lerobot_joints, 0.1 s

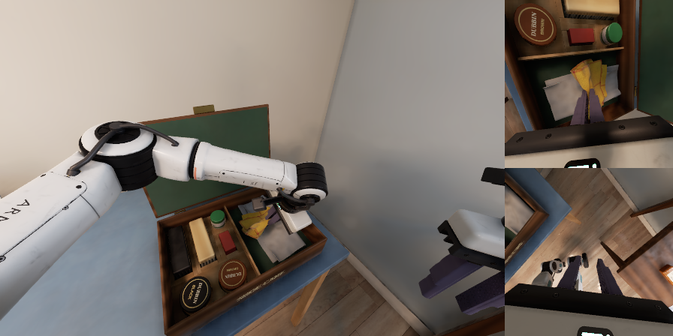R joints 130 80 -114 135 106 -97 75, 296 -312 183, 0 0 -100, -34 -94 0, 40. L joints 97 -1 -105 85 -104 87 31, 500 -20 90, 37 21 -91, 76 50 42, 5. Torso joints 358. Base. Head 5 35. Camera 158 8 525, 82 7 -57, 9 -100 0
{"right_j1.pos": 130.1, "right_j2.pos": 80.4, "right_j3.pos": -113.7, "right_j4.pos": 135.4, "right_j5.pos": 106.0, "right_j6.pos": -96.6, "right_j7.pos": 74.6, "right_grip.pos": 31, "left_j1.pos": 96.9, "left_j2.pos": -1.3, "left_j3.pos": -104.7, "left_j4.pos": 85.2, "left_j5.pos": -104.4, "left_j6.pos": 86.9, "left_j7.pos": 30.9, "left_grip.pos": 4, "t1.pos": 358.4, "forward.pos": 0.0, "left.pos": 0.0, "turn_left.pos": 0.0, "pan.pos": 5.0, "tilt.pos": 35.1}

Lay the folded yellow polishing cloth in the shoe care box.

{"right_j1.pos": 129.5, "right_j2.pos": 80.6, "right_j3.pos": -114.3, "right_j4.pos": 135.8, "right_j5.pos": 105.1, "right_j6.pos": -95.9, "right_j7.pos": 74.6, "right_grip.pos": 31, "left_j1.pos": 93.5, "left_j2.pos": -1.8, "left_j3.pos": -106.3, "left_j4.pos": 88.3, "left_j5.pos": -109.0, "left_j6.pos": 84.8, "left_j7.pos": 36.3, "left_grip.pos": 0, "t1.pos": 364.0, "forward.pos": 0.0, "left.pos": 0.0, "turn_left.pos": 0.0, "pan.pos": 4.9, "tilt.pos": 35.1}
